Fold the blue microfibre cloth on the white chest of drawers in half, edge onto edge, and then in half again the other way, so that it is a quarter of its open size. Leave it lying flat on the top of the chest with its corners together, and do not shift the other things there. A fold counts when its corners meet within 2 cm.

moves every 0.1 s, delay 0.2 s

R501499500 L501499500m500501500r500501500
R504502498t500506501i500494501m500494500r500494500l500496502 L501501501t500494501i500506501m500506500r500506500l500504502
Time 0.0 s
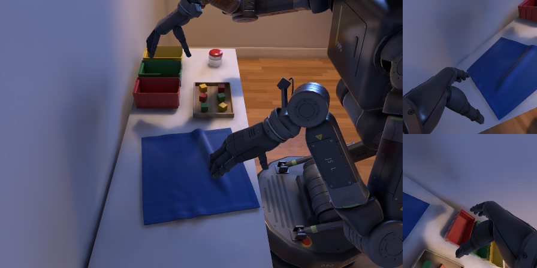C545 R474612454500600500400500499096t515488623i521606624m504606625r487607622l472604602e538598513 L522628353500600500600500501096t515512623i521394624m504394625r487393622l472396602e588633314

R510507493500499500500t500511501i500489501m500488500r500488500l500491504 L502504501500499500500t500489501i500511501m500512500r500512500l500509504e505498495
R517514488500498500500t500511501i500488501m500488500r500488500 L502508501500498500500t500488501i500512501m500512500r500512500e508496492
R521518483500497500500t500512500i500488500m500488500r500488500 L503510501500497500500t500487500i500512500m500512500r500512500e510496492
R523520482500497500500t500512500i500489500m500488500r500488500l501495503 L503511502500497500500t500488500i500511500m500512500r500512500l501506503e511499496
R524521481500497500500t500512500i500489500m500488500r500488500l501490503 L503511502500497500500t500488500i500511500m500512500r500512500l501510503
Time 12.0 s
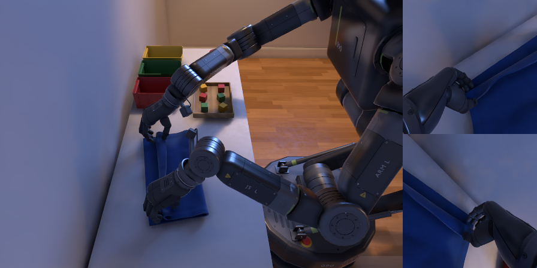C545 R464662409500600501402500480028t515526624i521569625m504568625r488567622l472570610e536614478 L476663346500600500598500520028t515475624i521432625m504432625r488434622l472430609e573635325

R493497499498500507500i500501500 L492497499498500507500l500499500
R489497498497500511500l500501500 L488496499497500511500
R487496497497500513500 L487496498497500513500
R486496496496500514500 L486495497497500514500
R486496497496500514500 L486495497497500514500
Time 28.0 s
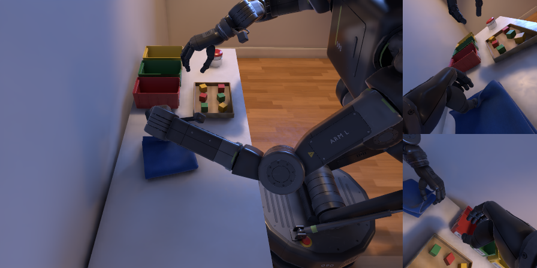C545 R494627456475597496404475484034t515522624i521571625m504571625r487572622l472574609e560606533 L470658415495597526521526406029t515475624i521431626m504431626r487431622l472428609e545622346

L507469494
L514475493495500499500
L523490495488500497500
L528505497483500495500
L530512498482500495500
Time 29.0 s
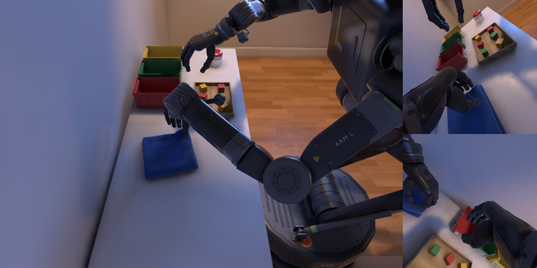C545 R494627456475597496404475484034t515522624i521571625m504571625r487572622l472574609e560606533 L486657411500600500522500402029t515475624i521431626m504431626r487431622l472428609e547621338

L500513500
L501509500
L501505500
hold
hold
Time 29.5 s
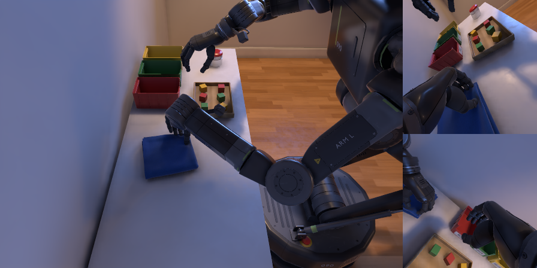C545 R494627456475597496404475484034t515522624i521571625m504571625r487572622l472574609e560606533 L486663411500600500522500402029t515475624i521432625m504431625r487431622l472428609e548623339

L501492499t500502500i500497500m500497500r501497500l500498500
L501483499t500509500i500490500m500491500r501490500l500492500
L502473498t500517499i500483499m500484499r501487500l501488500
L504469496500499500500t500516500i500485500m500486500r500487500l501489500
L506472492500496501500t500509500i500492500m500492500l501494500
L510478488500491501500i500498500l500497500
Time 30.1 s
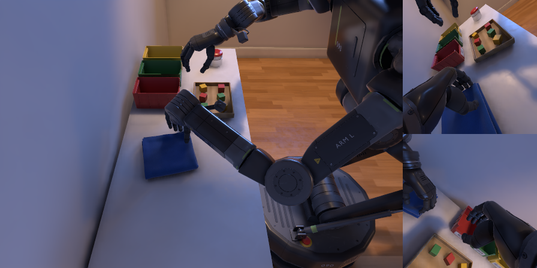C545 R494627456475597496404475484034t515522624i521571625m504571625r487572622l472574609e560606533 L486656411500600500522500402053t515487624i521419625m504419625r488420622l472418610e547621337

L515481482501486501500l500497500
L519481477502483501500
L522481474502482501500
L523481473502482501500l500499500
L523481473502482501500l499498499
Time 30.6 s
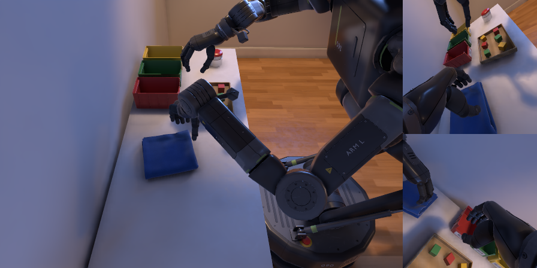C545 R494627456475597496404475484034t515522624i521571625m504571625r487572622l472574609e560606533 L492646403498600502541503409063t515492624i521414625m504415625r488414622l473412610e554622325

L522480473502481501500
L522480473502481501500
L522481474502481501500
L522482474501482501500l500498499
L521482475501483501500
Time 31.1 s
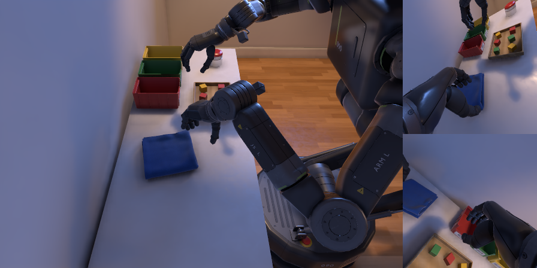C545 R494627456475597496404475484034t515522624i521571625m504571625r487572622l472574609e560606533 L503636389494600505568507427063t515492624i521414625m504415625r488414622l473413610e567622312

L517484479501486501500
L513488484501489500500
L509492490500493500500
L506495494500496500500
L503497497500498500500
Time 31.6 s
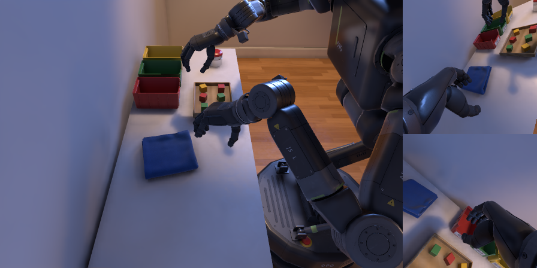C545 R494627456475597496404475484034t515522624i521571625m504571625r487572622l472574609e560606532 L511629378492600505584510447063t515492624i521414625m504415625r488414622l473415610e575619305

hold
hold
hold
L494502504t500494500i500506500m500506500r500505500l499500499
L485506508t500489500i500512500m500511500r500511500l499506499
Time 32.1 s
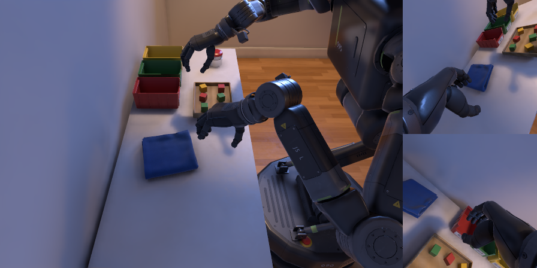C545 R494627456475597496404475484034t515522624i521571625m504571625r487572622l472574609e560606532 L512628377492600505586510449063t515492624i521414625m504415625r488414622l473415610e575619304

L473511514499500499500t500488500i500512500m500512500r500512500
L465515518499500498500t500489500i500511500m500511500r500511500l500504498
L459518521499500498500t500492500i500504500m500505500r500506500l500506499
L457519522499500498500t500497500i500504500m500504500r500504500l500504500
L455520523499500498500t500501500i500501500m500501500l500506500
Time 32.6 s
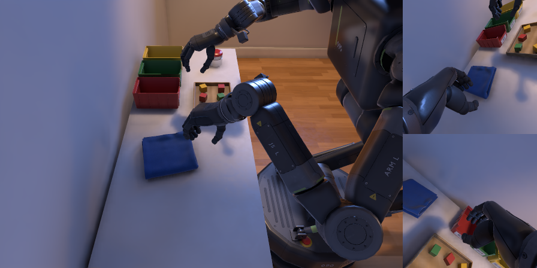C545 R494627456475597496404475484034t515522624i521571625m504571625r487572622l472574609e560606532 L498635384494600504586507449033t515478625i521429625m504430625r488429622l473423609e565623315

L455519523499500499500t500496499i500503500m500502500
L454520523499500499500t500498500i500501500m500501500l500501500
L454520522499500499500t500496500i500501500l500501500
L456519522499500499500t500501500
L459520520499500499500t500501500m500499500
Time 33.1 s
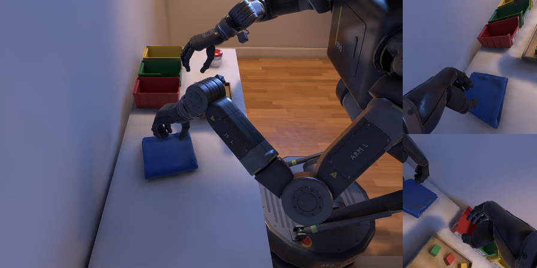C545 R494627456475597496404475484034t515522624i521571625m504571625r487572622l472574609e560606532 L475645396499600501586502449028t515475624i521432625m504432625r488431622l473428609e551623332

L470523515
L482527508i500499500
L493526503500499501500
L498522500
L501516500
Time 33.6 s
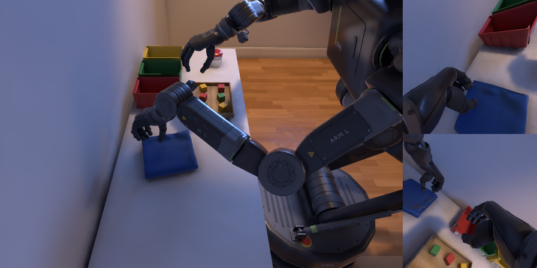C545 R494627456475597496404475484034t515522624i521571625m504571625r487572622l472574609e560606533 L462658403501600500586500449030t515475624i521431625m504431625r488431622l473429609e545621345

L501513499
L501507499
hold
hold
L501492499i500501500m500501500
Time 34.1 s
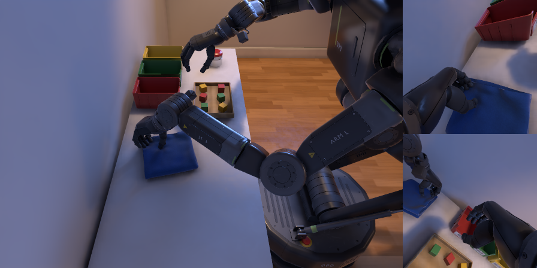C545 R494627456475597496404475484034t515522624i521571625m504571625r487572622l472574609e560606533 L462663404500600500586500449030t515475624i521431625m504431625r488431622l473429609e546623345

L501483499
L503473498
L506468497t500503500i500497500m500497500r500496500l500497500
L515467492501500501500t500509500i500491500m500491500r500491500l500491500
L524469487501500502500t500514500i500486500m500486500r500489500l500489500
L533472481502500503500t500513500i500486500m500486500r500488500l500487500
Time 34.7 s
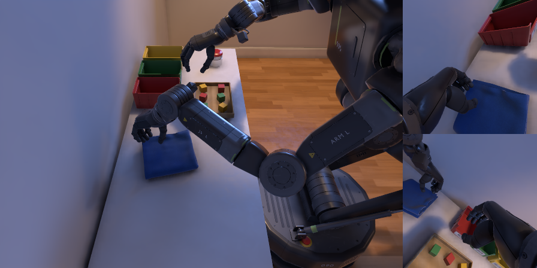C545 R494627456475597496404475484034t515522624i521571625m504571625r487572622l472574609e560606533 L464653403500600500586501449032t515477624i521430625m504430625r488429622l473427609e545621342

L538471479502500503500t500509500r500491500
L540471478502501503500m500496500
L538472479502501503500i500499500e520497468
L533477482
L525482486501500501500
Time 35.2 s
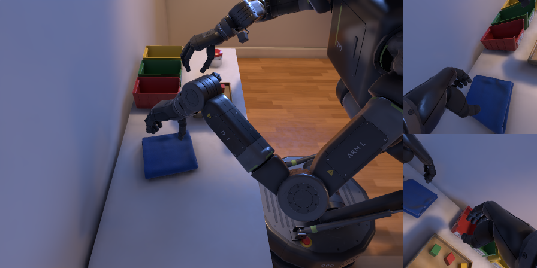C545 R494627456475597496404475484034t515522624i521571625m504571625r487572622l472574609e560605533 L480638393493600503586507449063t515492624i521414625m504414625r488414622l472412609e555623326

L516489491
L509493495
L504497498500500500500
hold
L501499500
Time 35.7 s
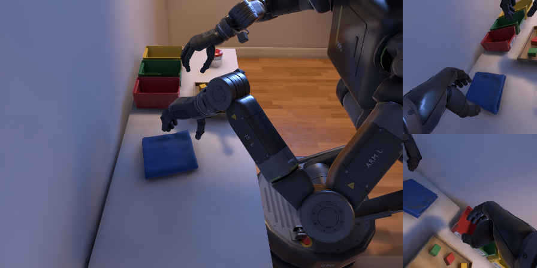C545 R494627456475597496404475484034t515522624i521571625m504571625r487572622l472574609e560605532 L489632388492600505586510449063t515492624i521414625m504414625r488414622l472412609e559622320

hold
hold
hold
hold
hold
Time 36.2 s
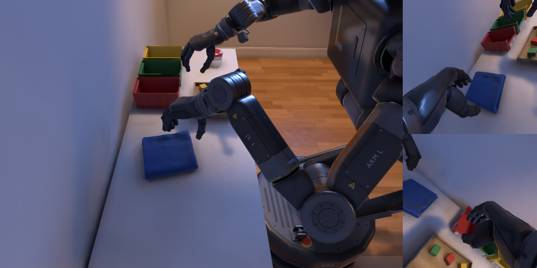C545 R494627456475597496404475484034t515522624i521571625m504571625r487572622l472574609e560605532 L489632388491600505586510449063t515492624i521414625m504414625r488414622l472412609e559622320

hold
hold
hold
